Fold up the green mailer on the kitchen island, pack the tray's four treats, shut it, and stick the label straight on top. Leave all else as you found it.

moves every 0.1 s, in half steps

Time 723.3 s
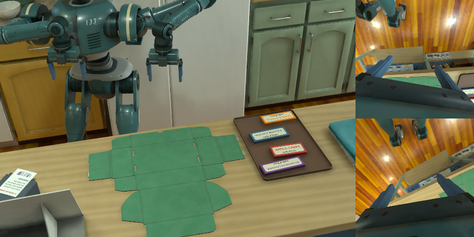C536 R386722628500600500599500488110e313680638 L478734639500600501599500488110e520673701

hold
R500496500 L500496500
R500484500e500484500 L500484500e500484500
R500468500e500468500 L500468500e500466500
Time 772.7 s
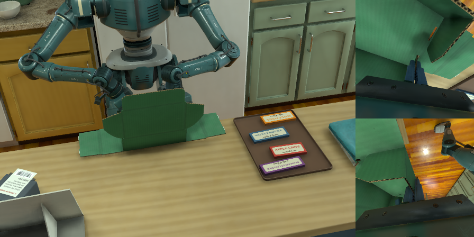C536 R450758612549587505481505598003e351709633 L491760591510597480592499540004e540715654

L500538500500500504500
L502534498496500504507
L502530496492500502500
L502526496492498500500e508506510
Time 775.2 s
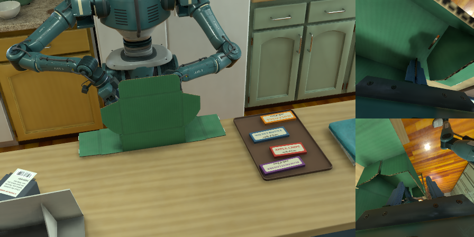C536 R438744611554584501498500600057e339700639 L491766591510595471592502539003e542718657

R464504497523558487500
R464510499523560487500
R462508499523560487500
R462508497523560487500
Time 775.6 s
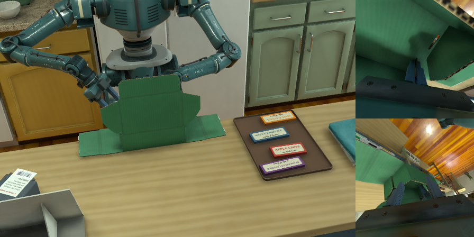C536 R430745610560580489541482589057e330697649 L491766591510595471592502539003e542718657

R464508497521560487500
R464508501521560487500
R464508503523560487500
R462508503523560487500
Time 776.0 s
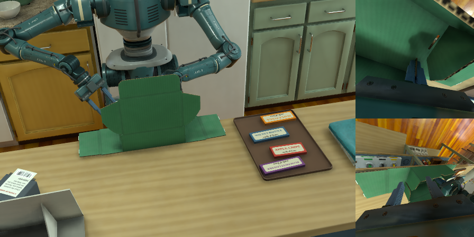C536 R422747610559577474572464559057e323692658 L491766591510595471592502539003e542718657

R460514502523558485500
R456524500523558479500
R458544494517550469500
R458572490510536456500
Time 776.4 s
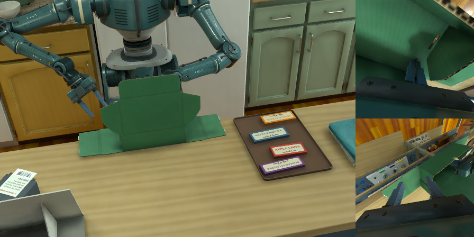C536 R413752610558572462581445520057e319686666 L491766591510595471592502539003e542718657

R456592492504524446500
R454600492500518440500
R454600490498516438500
R455590484496516440500
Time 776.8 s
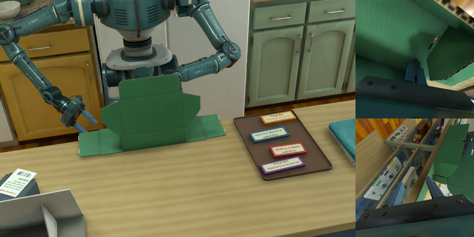C536 R403772609577544453553416508057e320694668 L491766591510595471592502539003e542718657

R463574477498514450500
R488544457499508470500
R512514440498504488500
R520502443
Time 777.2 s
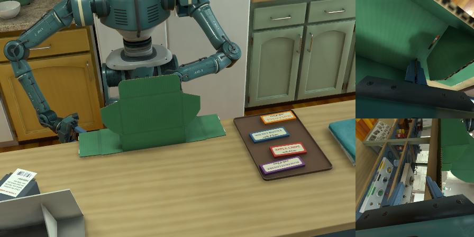C536 R400783601582523448530405506057e328709665 L491766591510595471592502539003e542718657

R514492454 L504514496
R503474476500500508500
R496468494500500510500
R496480500498500506500
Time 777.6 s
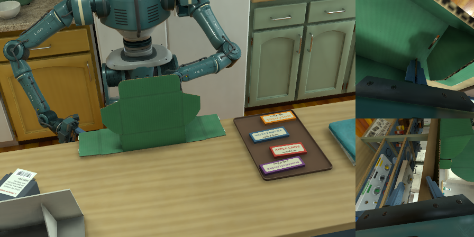C536 R401778595581526447534406506057e327707663 L491766591510595471592502539003e542718657

hold
R500500498500500502500
hold
hold
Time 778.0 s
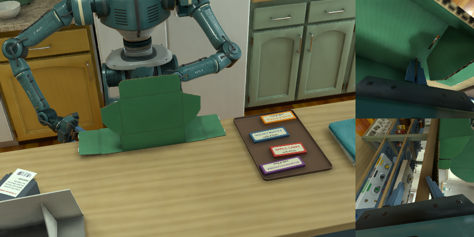C536 R401778595581527447536407507057e327706663 L491766591510595471592502539003e542718657

hold
R496478496498500508500
R494454494497500520500
R498438496497502528500
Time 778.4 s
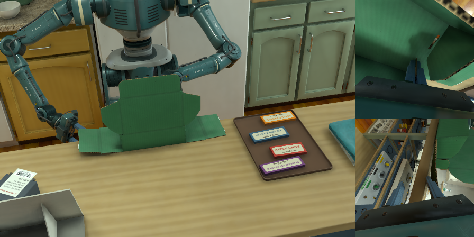C536 R400773595578532447542410508057e324701664 L491766591510595472592503539003e542718657

R504434500495502530500 L504514496
R512438502495500528500
R518444501495498528500
R526444501497496530500
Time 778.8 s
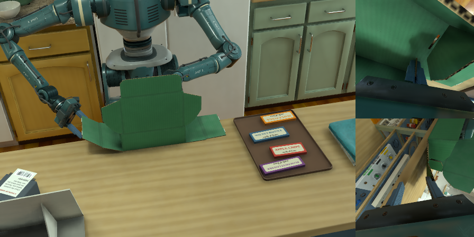C536 R402759595570546445560421511057e320691668 L491766591509595471592503539003e542718657

R534444505501492538500
R540446508504490544500
R546450506506490548500
R548456504508490546500
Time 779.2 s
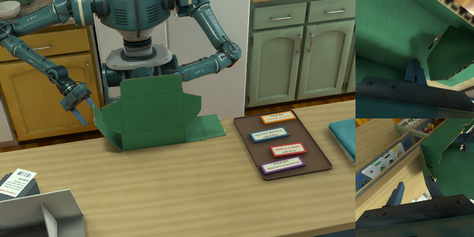C536 R410748597555566450581443515057e320691666 L491766591509595471592503539003e542718657

R548464504510490544500
R548472506511492538500
R552480508511494528500
R546488504509496518500
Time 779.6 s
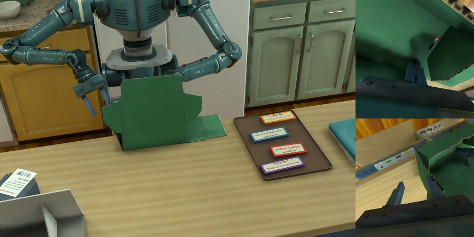C536 R420741598537583458593467517057e331704652 L492766591509595471592503540003e542718657

R540492502508498508500
R540496498506498500500
R538504489506500496500
R537512481504500494500
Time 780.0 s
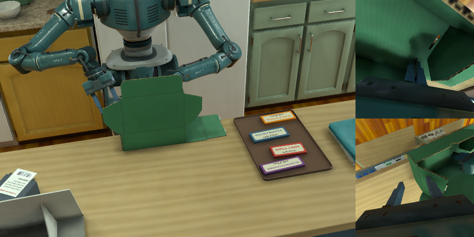C536 R428740598535586463594469517056e340709644 L492766591509595471592503540003e542718657

R537520477502500496500
R533526477
R529530477
R523530479
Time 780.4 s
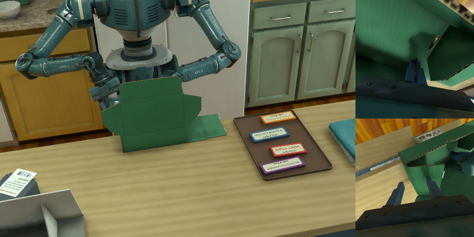C536 R435744594537586464593468518057e346713641 L492766591511595471592502540003e542718657

R515528481500502502500
R511526482500502508500
R511526480497500516500
R511526482495500522500
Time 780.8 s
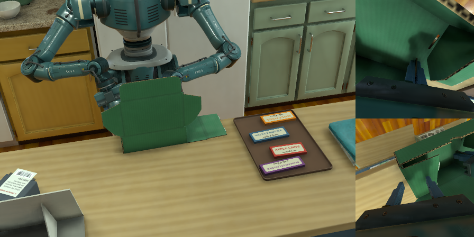C536 R438749591532587463595473518057e352715638 L492766591511595471592502540003e542718657

R507530484495502526500
R503532486495502526500
R498534490495502526500
R496532494497500524500
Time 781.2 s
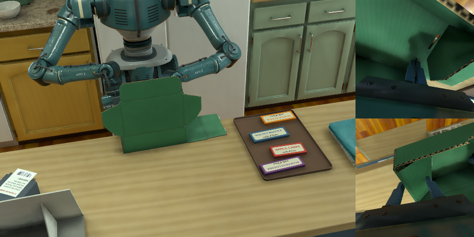C536 R439754589516590459598491518057e360717634 L492766591511595471592502540003e542718657

R496526496497500518500
R494516498498500510500
R496508498500500504500
hold
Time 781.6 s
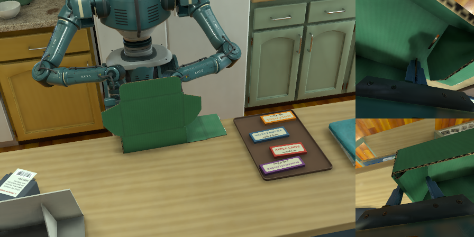C536 R438758588508590458598499519057e362718633 L492766591511595471592501540003e542718657

hold
R492506498500500502460
R484510497500500502460
R484512497500502500460
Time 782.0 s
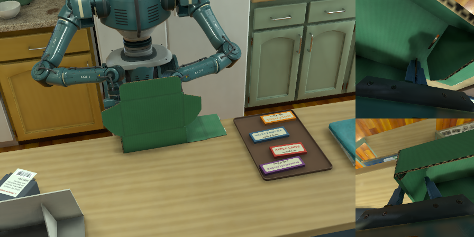C536 R437759588508591458598500519046e361718633 L492766591511595471592502540003e542718657

R488510496500502500460
R492510496
R496508496
R498508498
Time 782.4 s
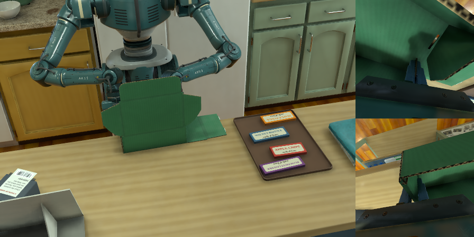C536 R435761588507591458598500518012e360718634 L492766591511595471592501540003e542718657

hold
R502506498
R502508498
R502514498500502500497
R502520500500502500497
R502528500500502500497
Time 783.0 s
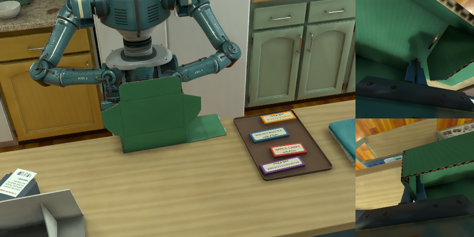C536 R435761588508591458598500519009e360718634 L492766591511595471592502540003e542717657

R504538500
R504546500
R504554500
R504560502
